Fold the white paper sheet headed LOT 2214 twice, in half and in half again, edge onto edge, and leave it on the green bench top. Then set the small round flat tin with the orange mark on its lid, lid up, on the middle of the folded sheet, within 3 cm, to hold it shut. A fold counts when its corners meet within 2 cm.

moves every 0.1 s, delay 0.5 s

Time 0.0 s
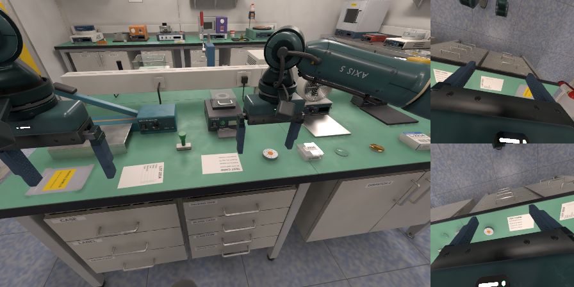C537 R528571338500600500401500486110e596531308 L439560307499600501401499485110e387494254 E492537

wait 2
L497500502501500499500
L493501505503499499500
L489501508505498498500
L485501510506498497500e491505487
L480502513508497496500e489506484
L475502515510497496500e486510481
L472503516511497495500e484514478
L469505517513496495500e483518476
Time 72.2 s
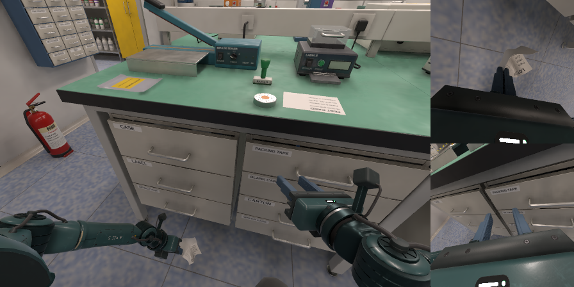C538 R542582322484535592598516511044e624558253 L464699331539591511590464476001e406590293 E515538

R500480500e500480500 L500480500e501480500
R500480500e500480500 L500480500e500480500
R500481500e500481500 L500481500e500481500
R500481500e500481500 L500481500e500481500
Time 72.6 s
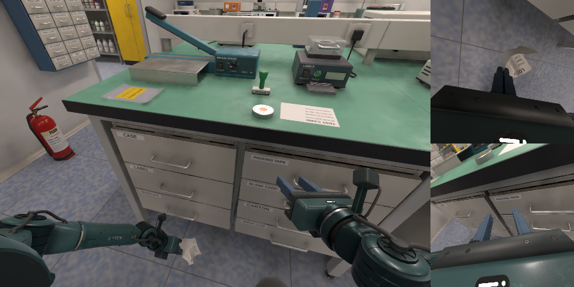C538 R542583322484535592598516511044e624558253 L464699331539591511590464476001e406590293 E515538

R500480500e500480500 L500480500e500480500
R500480500e500480500 L500480500e500480500
R500481500e500481500 L500481500e500481500
R500481500e500481500 L500481500e500481500
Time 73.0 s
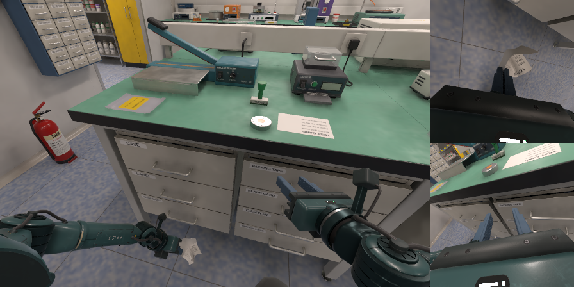C538 R542583322484535592598516511044e624558253 L464699331539591511590464476001e406590293 E515538

R500481500e500480500 L501480500e500480500
R500481500e500480500 L500480500e500481500
R500481500e500481500 L500481499e500481499
R500481500e500481500 L500481499e501481499
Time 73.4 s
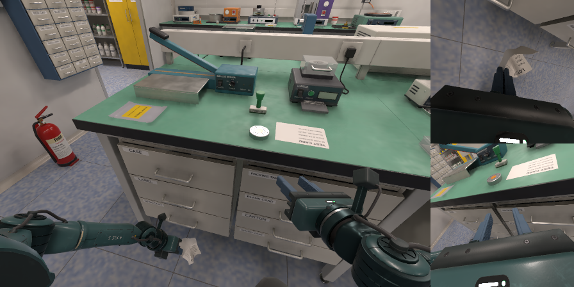C538 R542583322484535592598516511044e624558253 L464699331539591511590464476001e407590293 E515538

R500483500e500482499 L500483500e503482499
R500486500e500483499 L500486501e504484499
R500489500e500487500 L500489500e503488499
R500493500e500492500 L500493500e500493500
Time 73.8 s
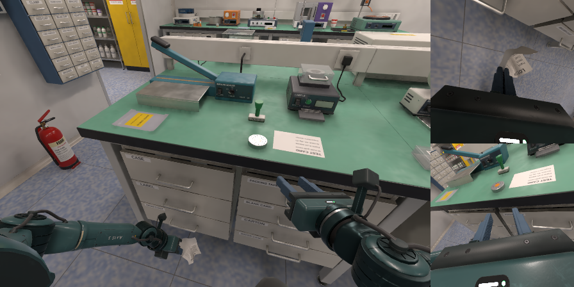C538 R542583322484535592598516511044e624558253 L464699331539591511590464476001e406590293 E515538

Le499497500
hold
L500499500
hold
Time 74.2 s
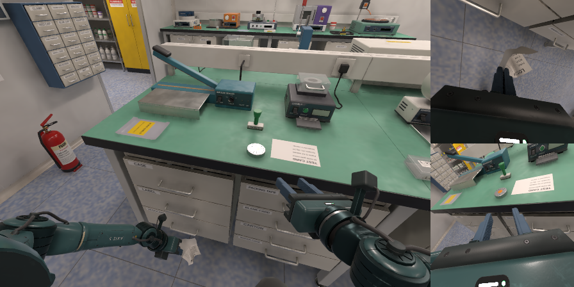C538 R542585322484535592598516511044e624560253 L464701331539591511590464476001e408592293 E515538

hold
R500499500
hold
L500498500
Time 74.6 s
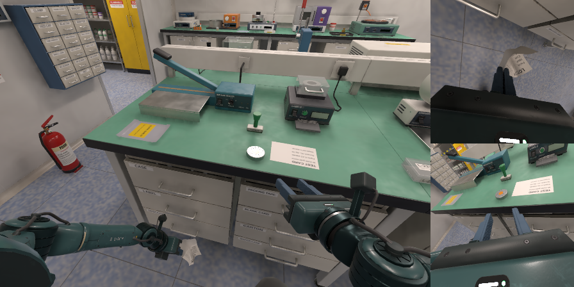C538 R542585322484535592598516511044e624560253 L464701331539591511590464476001e408593293 E515538

L500486500499501500500
L499470499497501500500
L498453499496502500500
L498441499495503500500
L498435499494503501500
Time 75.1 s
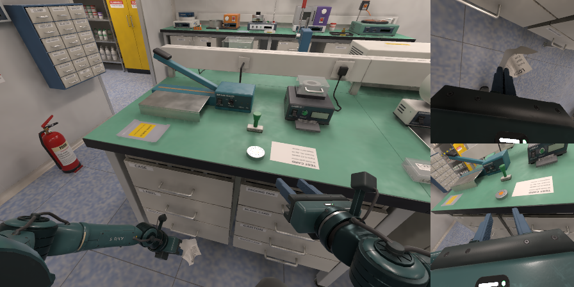C538 R542584322484535592598516511044e624560253 L464701331539591511590464476001e407592293 E515538

L499435499494503501500
L499435499494503500500
L498434499494503500500e483467499
L498434499494502500500e486469499
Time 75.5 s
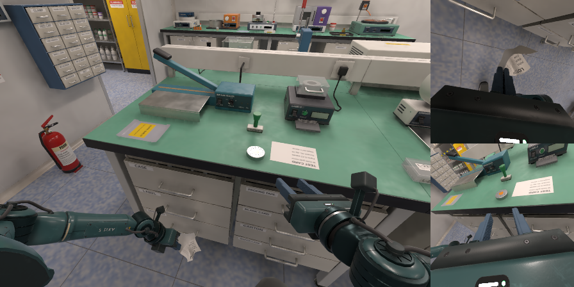C538 R542584322484534593598516511044e624560253 L463682331539592505590463476001e397581295 E515538

L499434499495502500500
L501434500496502499500
L502435500496502498500
L503435501497501496500
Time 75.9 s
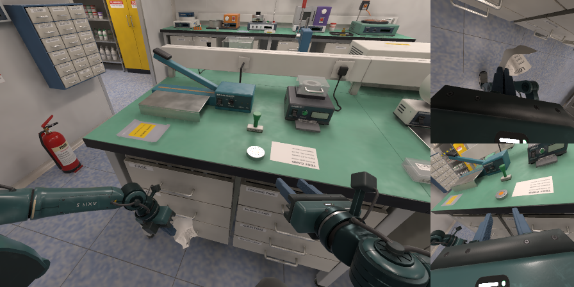C538 R542585322484534593598516511044e624560253 L462653331538593497590463476001e388566294 E515538

L505434501498501495500
L505435501498501495500
L505436501498501496500
L505435503499501496500
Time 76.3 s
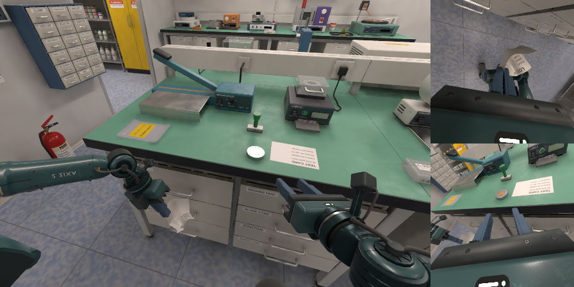C538 R542584322484534593598516511044e624560253 L462625331538592491589461476001e383556292 E515538

L507437506499500495500e505488509
L512443519498500493500e513491519
L516452532497501492500e522495529
L516469534498500493500
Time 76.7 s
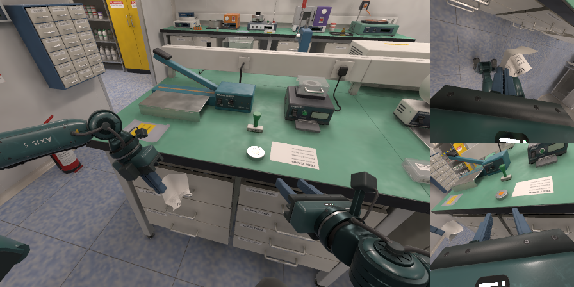C538 R542584322484535592598516511044e624560253 L464596331544589488586454477001e381549291 E515538

L513482527499500495500
L507492515
L502498505
hold
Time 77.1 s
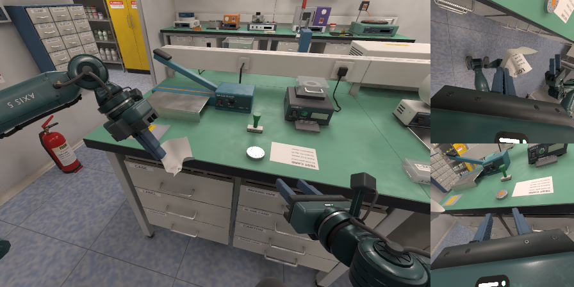C538 R542585322484535592598516511044e624560253 L469571340552584486581446478001e387546299 E515538

L500500500
hold
hold
hold
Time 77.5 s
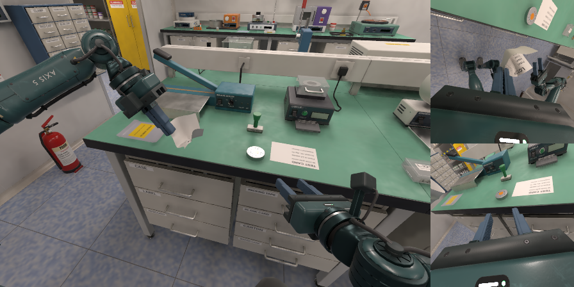C538 R542585322484535592598516511044e624560253 L472566347555582485579443478001e392545305 E515538

hold
R488499503504502504482 L502502502498499500500
R476498506509504509500 L505505504496497500500
R464498509513506513500 L508508506493496501500
R456497510516507516500 L510509506492496501500
R452496510517508518500 L511510507492496501500
R452496510517508518500e438541524 L511510508492496502500
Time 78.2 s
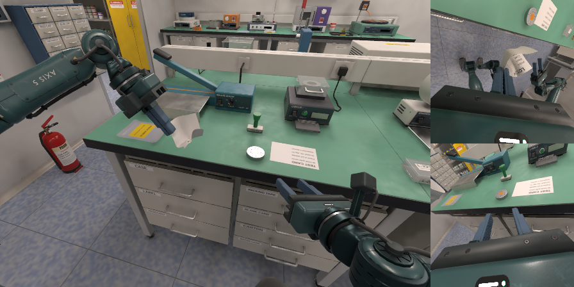C538 R542585322484534593598517510044e622562255 L473566347555582485579443479001e392545305 E515538

R452496510518508517500e437532520 L511510507492496502500
R451496510518508517500e433527515 L511509507492495502500
R451495512517508517500e432520510 L508507506493496501500
R454495514515507515500e435512508 L505505504496498500500
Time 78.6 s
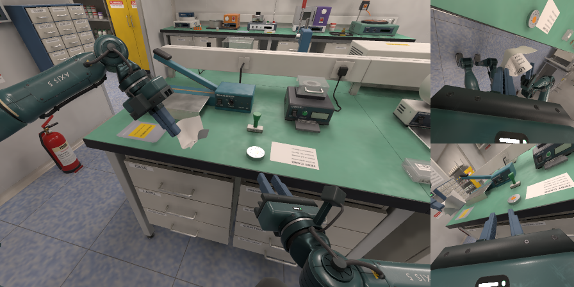C538 R524583326489510599593536507026e602581267 L476570350555581480581442489001e397547309 E515538

R466494517510504510500 L503503502498499500500
R482495518
R493497512501500501500
R498499504
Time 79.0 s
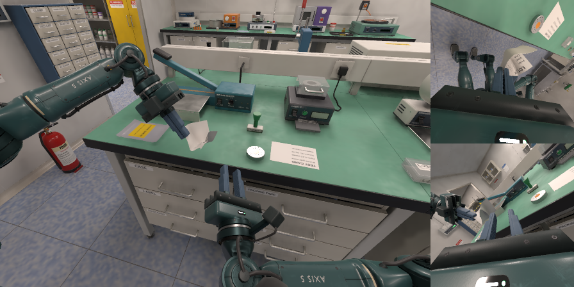C538 R503581331503483598581558508026e573593274 L481574353554580473583444502001e403548313 E515538

hold
hold
hold
R502498505
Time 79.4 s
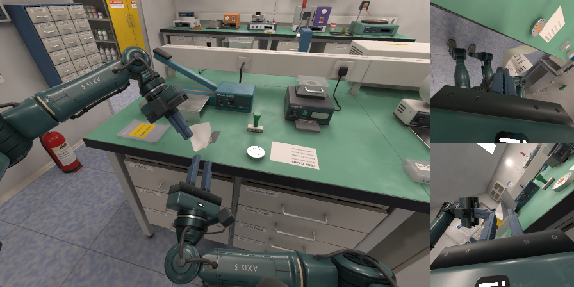C538 R491579338512471595574566511026e559594277 L482575354555579472583444505001e404548314 E515538

R505495510
R506494514
R505494516
R504495514
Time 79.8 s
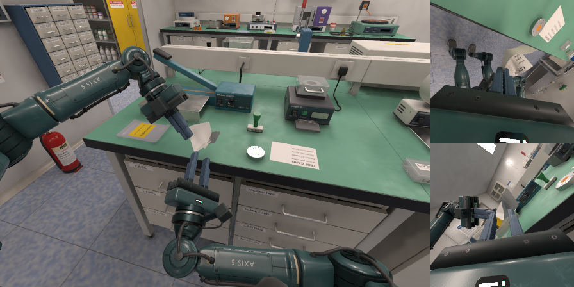C538 R490579338511471595574566511026e559593277 L482575354555579472583444504001e404548314 E515538

R502496510
R501498505
hold
hold
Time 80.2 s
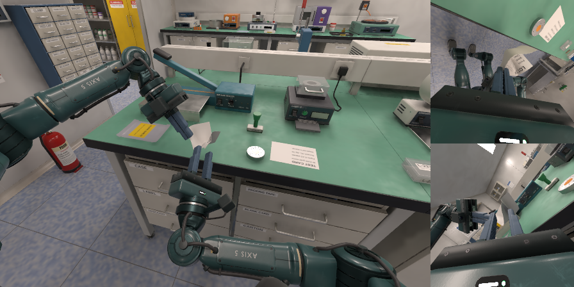C538 R492576344511471595574566511026e560592278 L482575354555579472583444504001e404548314 E515538

R500500500500500500474
hold
hold
hold
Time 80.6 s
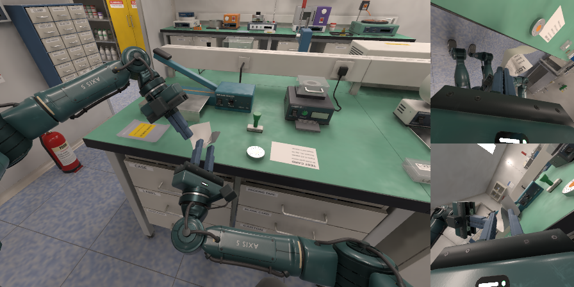C538 R493575347511471595574566511026e561591279 L482575354555579472583444504001e404548314 E515538

hold
hold
hold
R502502500498497502500 L500502500501500499500
R503505501496494505500 L500503500502501498500
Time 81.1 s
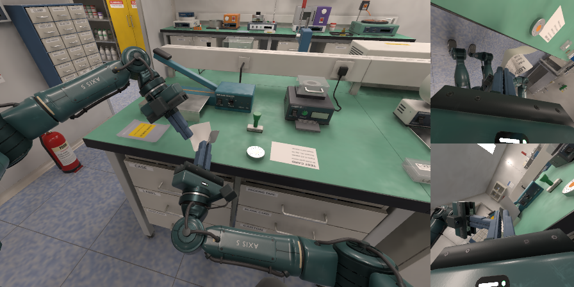C538 R493575347511471595574566511002e561591279 L482575354555579472583444504001e404548314 E515538

R505508502494491509500 L499504501503501496500
R506509502493489511500 L499505502504501495500
R506509502493487511500 L500506502504501495500
R506510502493487511500 L500506503504502495500
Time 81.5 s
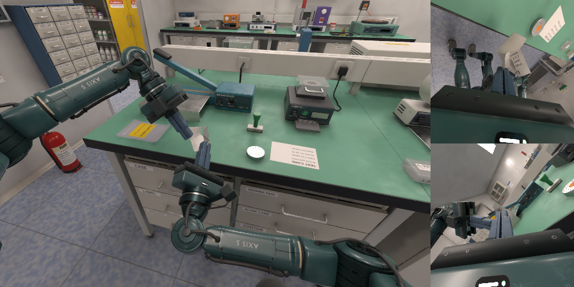C538 R493576347510472596573567512002e562591279 L482575354555579472582444504001e404549314 E515538

R506510501492487512500e525497495 L499506503505502495500
R506510501492487512500 L499506503505501494500
R506510501492487511500 L500506502504501494500
R506510501493488511500 L500506502504501495500
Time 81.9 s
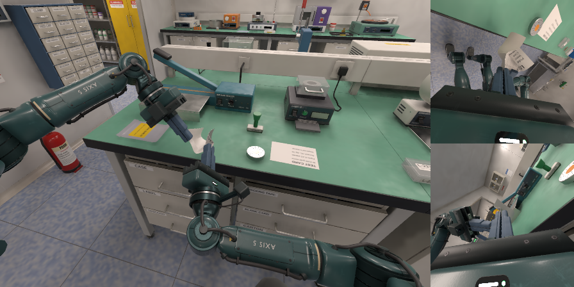C538 R496579348498482598560579515002e570592277 L482578354559576474579439499001e401551312 E515538

R506509502493487511500 L500506502505501495500
R506509502493487511500 L499506502505502495500
R507510502492488511500 L499506502504502495500
R508511502492488511500 L498507502504502495500
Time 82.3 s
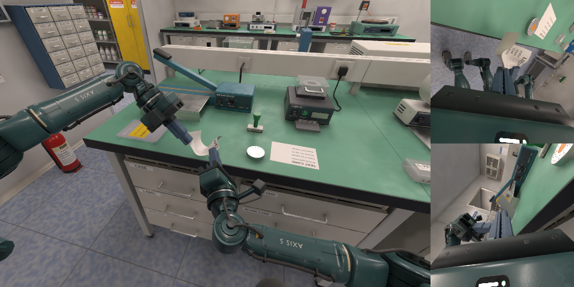C538 R499584349482492598542590515002e581591274 L482581355564573477573433493001e399553310 E515538

R507508502494491508500 L498505502503501496500
R506506501496494505500 L498502502502501498500
R505504501498497503500
L498500501500500500500
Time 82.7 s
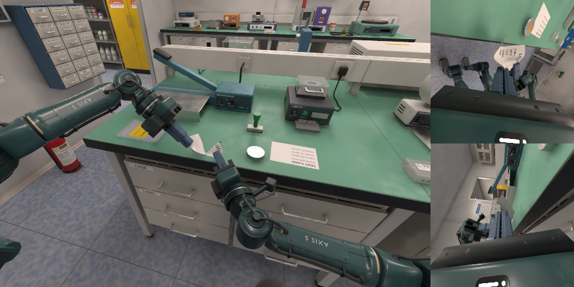C538 R501588349464498593523597511002e590589270 L482583355569569480568428486001e397555308 E515538

hold
hold
hold
R504501504 L499500504
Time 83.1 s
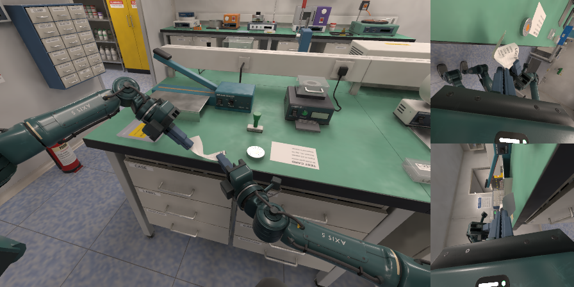C538 R502590350454500589512599507002e595589267 L482585356572567481564425483001e397557307 E515538

R505502509 L500501508
R506502513 L502502512
R506502515 L504502515
R506502517e499495506 L504502517
R506503516 L504503516
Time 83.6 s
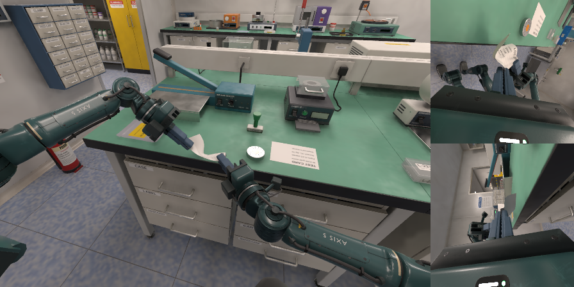C538 R503590350454500589512599506002e595589267 L482585356572566481564425483001e397557308 E515538

R505508512 L503508511
R504513506 L502513505500500500500
R501514499500501500500 L499514498500500499500
R499512493500501501500 L497512492
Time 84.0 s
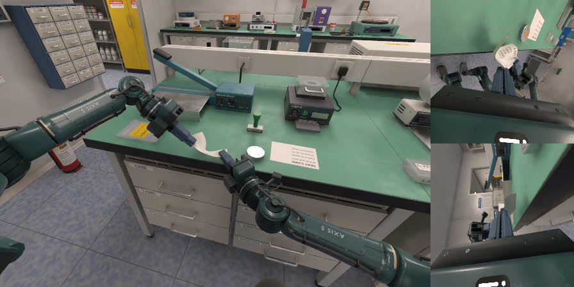C538 R504591356454500589512599506002e594587269 L484586362572566481564425483001e402558311 E515538

R498511489499501502500 L496510488500500498500
R498510488499500502500 L496510488499500497500
R498511488499500502500 L496511488499500497500
R499511489499500502500 L497511489499500497500
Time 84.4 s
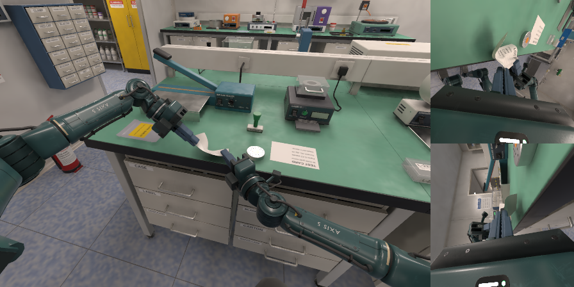C538 R505595359454500589512599506002e593590268 L485591365573566481564425483001e404559312 E515538

R499509491499500502500 L497509492
R500507494499500501500 L498506495499501499500
R500504497 L498504497
hold
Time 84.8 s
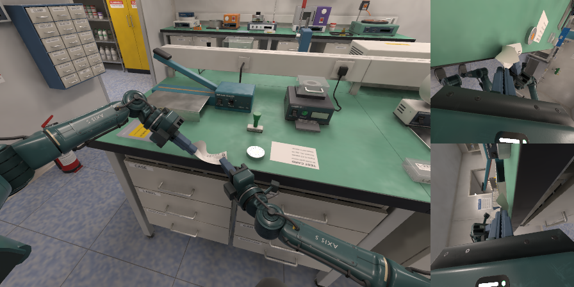C538 R504600353455499589508600505002e592594264 L483596359575563481561422484001e400562308 E515538

hold
hold
hold
hold
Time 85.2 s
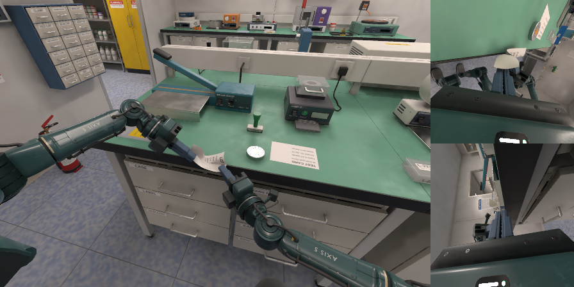C538 R503602351455500589506600504002e591596261 L483598357577561479559421484001e398563306 E515538

hold
L499501501500500500512
hold
hold
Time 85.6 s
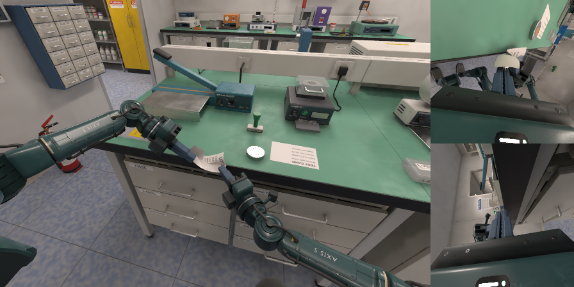C538 R503603351455500589506600504002e591596261 L483598357577561479559421484001e398563306 E515538

hold
hold
L496497501
L491492502
L486486505501500503500
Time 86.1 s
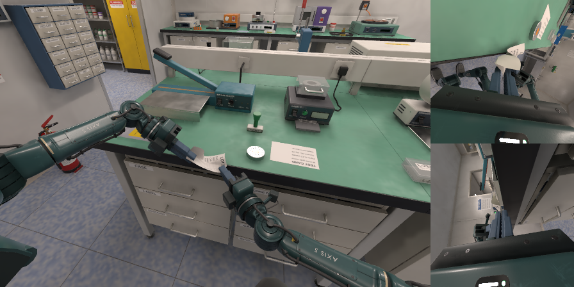C538 R504603351455500589507600504002e592596261 L483599357577561479559421484013e398564306 E515538

L484482508502500508500
R500499501499500501500 L489480509504500514500
R501498503499500502500 L495480510505500520500
R502496505499500503500 L498479511506500524500e516474518
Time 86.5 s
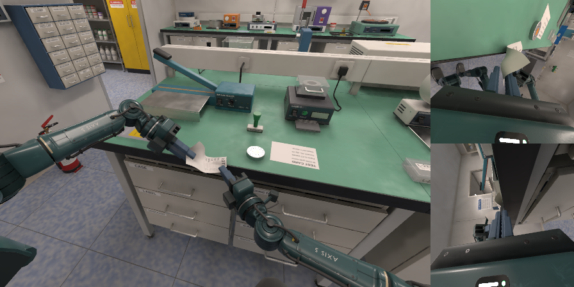C538 R504603351455500589507600504002e592596261 L481597357577561479559421484013e397563306 E515538

R502496506498500504500 L498479511507500525500e519471519
R501496505498500503500 L498482509506500521500e519478516
R501497503499500503500 L499488507504500515500e515485511
R500498502 L500493505502500509500e511492507
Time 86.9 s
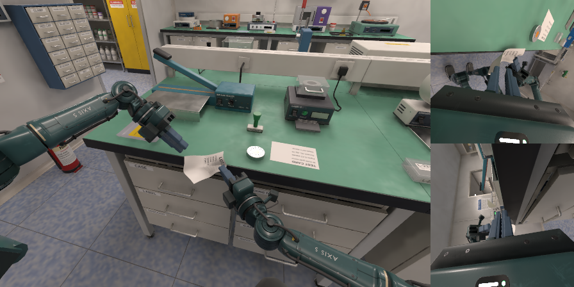C538 R504602352455500589505600503002e592596261 L476588361563576483573435480013e399555309 E515538

Le505498503
hold
hold
hold
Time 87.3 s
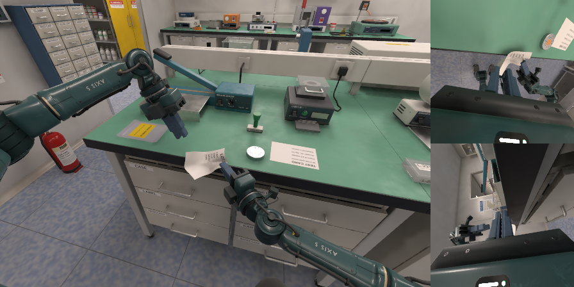C538 R504601354455499589500600501002e591596262 L475581366536593491590463476013e406546316 E515538

hold
hold
hold
R501499500499501500500 L501499500
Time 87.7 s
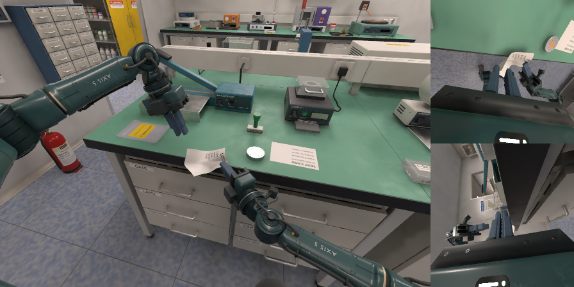C538 R504601354455499589500600501002e591596262 L475580366533594491591466476013e408545317 E515538

R502495500496503501500 L506498504501500503500
R502491500494505503500 L513496509502500507500
R504489502491509504500e500490514 L520494515503500510500
R505488504488512503500 L525494517503500512500
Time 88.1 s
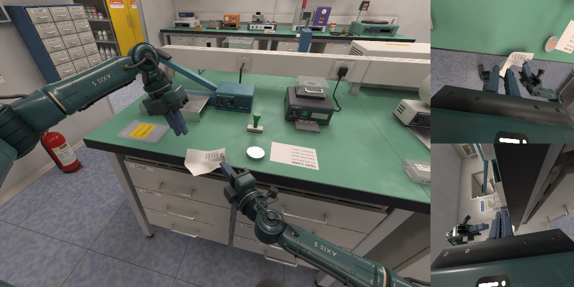C538 R504601354455499589500600501002e591596262 L475580366533594491591465476013e407546317 E515538

R507493506488514501500 L529499513503500512500
R508500508490515499500 L531505507503500510500
R508506509491515499500 L530512502503500508500
R507509507492514499500 L529516498502500506500
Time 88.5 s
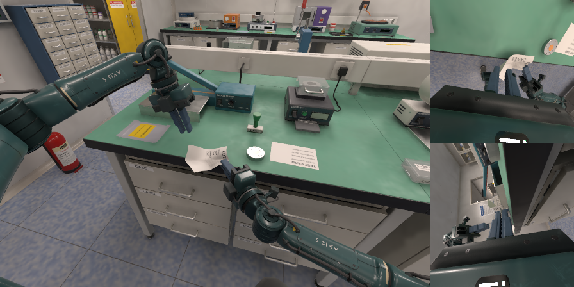C538 R506596355464508593495599490002e592593265 L482578371523597494594477475013e416542321 E515538

R505510503494509499500 L530518496502500505500
R502509500497504499500 L528516496502500505500
R501505499 L522513496501500504500
L515509497501500502500
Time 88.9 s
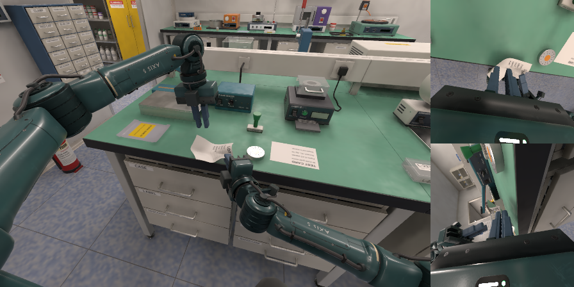C538 R509597357483521596493597477002e586591271 L493580374509600497596490475013e433539326 E515538

L508505499500500501500
L502501500
R499500500
hold
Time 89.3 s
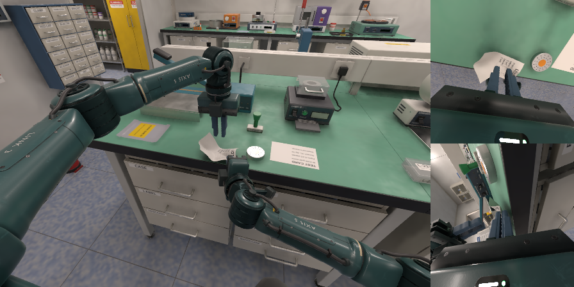C538 R510600358492527596492596472002e582592272 L506587372501600500597499474013e444541327 E515538

hold
hold
hold
L502505499500501500500
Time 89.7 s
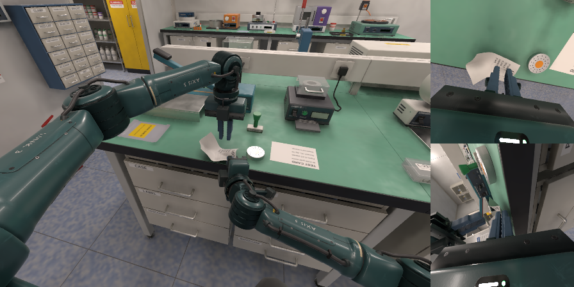C538 R510600358491527596492596472002e582592272 L507588372500600500597499474013e447541327 E515538

L504510498
L506516497500502500500
L507519496500502500500
L507521498500502500500
L505521500
L502517500
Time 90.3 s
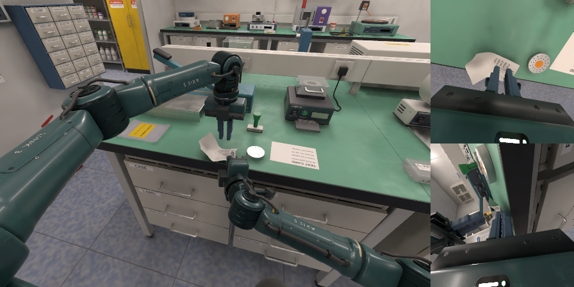C538 R510600358491527596492596472002e582592272 L507589371501600500596499474013e447542327 E515538

L501513500
L501512500
L501511500
L500507500
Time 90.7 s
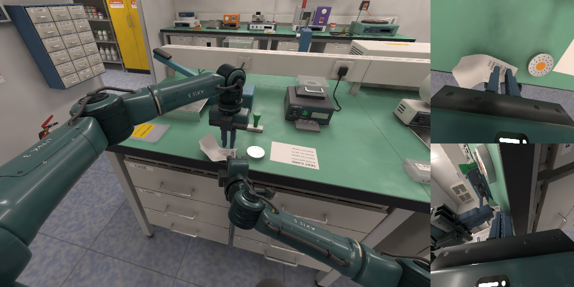C538 R510600358491527596492596472002e582592272 L510598370500600500596499471013e449546327 E515538

hold
hold
hold
hold
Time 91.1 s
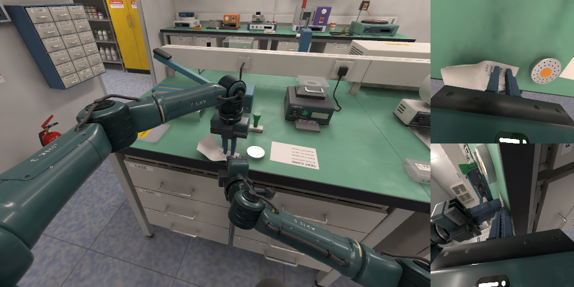C538 R510600358492527596492596472002e582592272 L511604370501600500596499471014e450549327 E515538

hold
R500501499501500500500
R499501497502500499500
R499501495503500499500
R499501495504500499500
